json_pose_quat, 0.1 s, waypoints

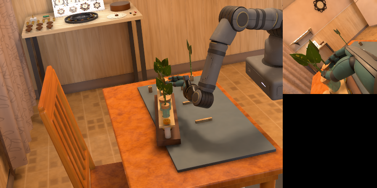R 529 -2 168, 80 -59 -5, -60 -80 -2, 18, tips 12 24 104, 18 55 105, 3 54 105. Base. Camera 752 1483 845, -6 -90 -43, -99 12 -11
{"arm": {"position": [0.529, -0.002, 0.168], "rotation": [0.208, 0.685, -0.236, 0.657], "gripper": 0.018, "thumb": [0.012, 0.024, 0.104], "index": [0.018, 0.055, 0.105], "middle": [0.003, 0.054, 0.105]}, "base": [0.000, 0.000, 0.000]}

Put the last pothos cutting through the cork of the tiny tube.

{"arm": {"position": [0.501, 0.011, 0.168], "rotation": [0.204, 0.686, -0.241, 0.656], "index": [0.018, 0.055, 0.106]}, "base": [0.001, 0.001, 0.000]}
